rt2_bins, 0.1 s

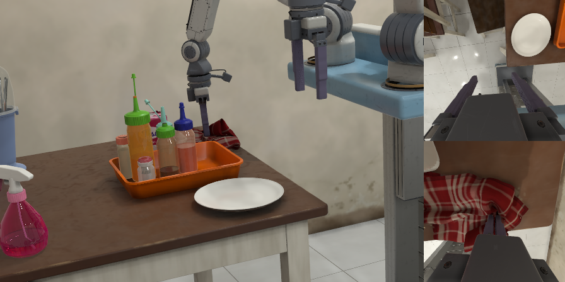R 543 -470 769, -3 3 -100, -26 -97 -2, 4. L 561 265 1027, 0 0 -100, 0 -100 0, 80. Camera 1149 1455 1316, -29 -92 -28, -94 33 -8

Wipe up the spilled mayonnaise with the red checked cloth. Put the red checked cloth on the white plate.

0 128 123 128 128 128 128 255 128 128 128 128 128 128 0
